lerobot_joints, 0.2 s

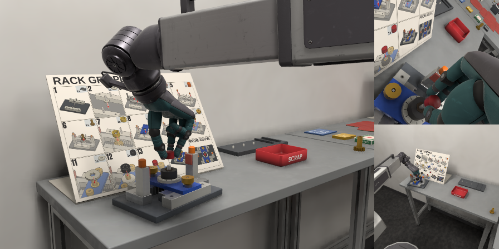R joints -12 86 163 -36 -92 99, 698 24 108, 0 0 -100, 6 -100 0, 12, tips 15 34 122, 24 60 122, 6 61 123, -8 28 64, -17 31 56. Torso joints 713. Camera 166 489 280, 71 -69 -16, -70 -71 -1
{"j1.pos": -12.0, "j2.pos": 86.0, "j3.pos": 162.6, "j4.pos": -36.4, "j5.pos": -92.0, "j6.pos": 99.3, "grip.pos": 13, "thumb_x.pos": 14.8, "thumb_y.pos": 33.6, "thumb_z.pos": 121.7, "index_x.pos": 23.5, "index_y.pos": 60.4, "index_z.pos": 122.5, "middle_x.pos": 5.7, "middle_y.pos": 61.4, "middle_z.pos": 122.6, "ring_x.pos": -8.3, "ring_y.pos": 28.3, "ring_z.pos": 64.1, "little_x.pos": -17.4, "little_y.pos": 30.6, "little_z.pos": 56.2, "t1.pos": 713.2}

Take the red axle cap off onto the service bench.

{"j1.pos": -12.0, "j2.pos": 86.0, "j3.pos": 162.8, "j4.pos": -36.4, "j5.pos": -92.0, "j6.pos": 99.2, "grip.pos": 1, "thumb_x.pos": 16.2, "thumb_y.pos": 52.0, "thumb_z.pos": 114.5, "index_x.pos": 22.2, "index_y.pos": 51.2, "index_z.pos": 119.4, "middle_x.pos": 5.5, "middle_y.pos": 50.9, "middle_z.pos": 117.8, "ring_x.pos": -8.6, "ring_y.pos": 28.4, "ring_z.pos": 63.0, "little_x.pos": -16.8, "little_y.pos": 30.6, "little_z.pos": 56.6, "t1.pos": 713.2}
